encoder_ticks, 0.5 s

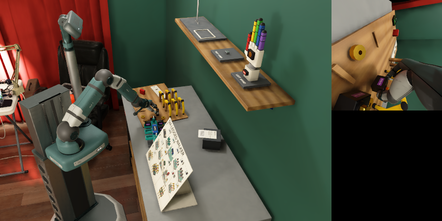R joints -90 48 98 -21 -59, 85 681 56, 52 48 -71, -68 73 0, 21, tips 15 21 124, 15 71 125, 6 44 63. Torso joints 602. Base. Camera 1204 -580 1258, -52 63 -58, 77 64 0
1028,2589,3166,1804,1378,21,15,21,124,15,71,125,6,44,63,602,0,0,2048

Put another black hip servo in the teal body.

1027,2615,3159,1784,1378,6,16,40,119,17,52,120,6,44,63,602,0,0,2048
